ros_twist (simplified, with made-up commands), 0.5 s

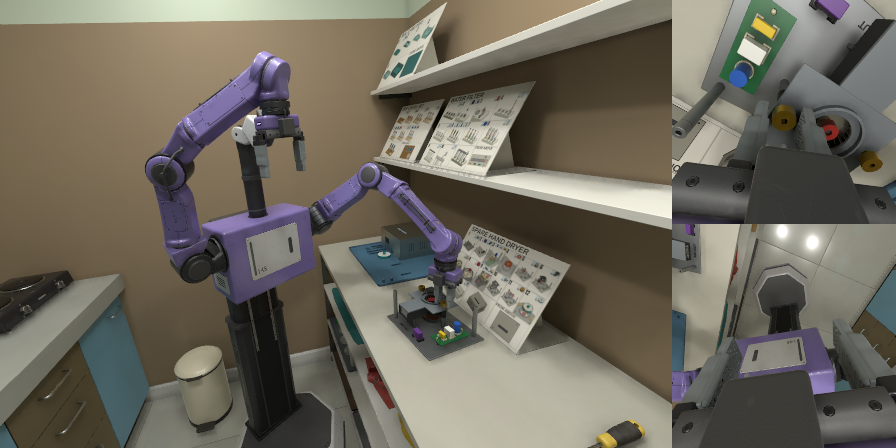R 351 -74 598, 0 0 -100, 0 -100 0, 94. L 563 340 110, 0 0 -100, -100 4 0, 31. Base. Camera 976 -497 682, -70 65 -30, 70 71 -8

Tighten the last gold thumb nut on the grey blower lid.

right_twist: {linear: {x: 0.000, y: 0.000, z: 0.000}, angular: {x: 0.00, y: 0.00, z: 0.00}}
right_gripper: {position: 0.094}
left_twist: {linear: {x: 0.000, y: -0.001, z: -0.001}, angular: {x: 0.00, y: 0.00, z: 2.02}}
left_gripper: {position: 0.031}
cmd_vel: {linear: {x: 0.000, y: 0.000}, angular: {z: 0.000}}
